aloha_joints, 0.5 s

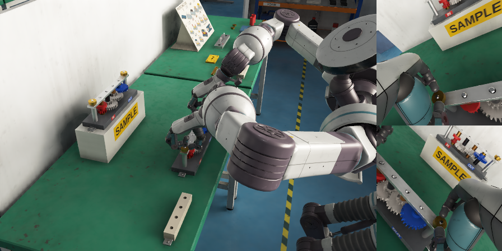R joints 145 45 -101 126 68 -65 65, 666 -34 96, 3 1 -100, 92 40 3, 10, tips 24 36 133, 26 79 135, 8 54 86. L joints -13 125 55 133 67 -80 100, 647 229 96, 2 1 -100, -92 -39 -3, 11, tips 24 -35 133, 26 -79 135, 9 -54 86. Torso joints 281. Base. Camera 265 1194 877, 30 -78 -55, -93 -36 0
[-0.226, 2.180, 0.955, 2.317, 1.176, -1.391, 1.752, 0.09, 0.024, -0.035, 0.133, 0.026, -0.079, 0.135, 0.009, -0.054, 0.086, 2.529, 0.790, -1.757, 2.201, 1.179, -1.135, 1.133, 0.09, 0.024, 0.036, 0.133, 0.026, 0.079, 0.135, 0.008, 0.054, 0.086, 0.281, 0.000, 0.000, 0.000]

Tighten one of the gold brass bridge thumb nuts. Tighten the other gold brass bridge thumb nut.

[-0.208, 2.079, 0.940, 2.322, 1.160, -1.199, 1.413, 0.00, 0.025, -0.052, 0.125, 0.029, -0.061, 0.127, 0.009, -0.054, 0.079, 2.551, 0.718, -1.767, 2.220, 1.123, -1.341, 1.483, 0.00, 0.025, 0.052, 0.126, 0.029, 0.061, 0.126, 0.009, 0.054, 0.080, 0.279, 0.000, 0.000, 0.001]
